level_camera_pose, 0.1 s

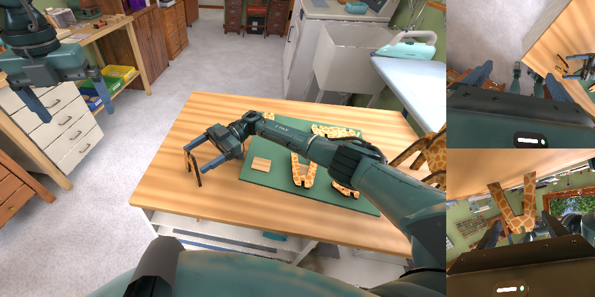R -76 417 370, -81 15 -57, 58 0 -82, 85. L -299 239 341, 0 100 0, 97 0 26, 110. Base. Camera 1335, 0 72 70, 100 0 0
R481604343419515443558500418085 L425560335500600500597500526110 B500500500

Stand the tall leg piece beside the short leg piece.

R485604345419515443558501418085
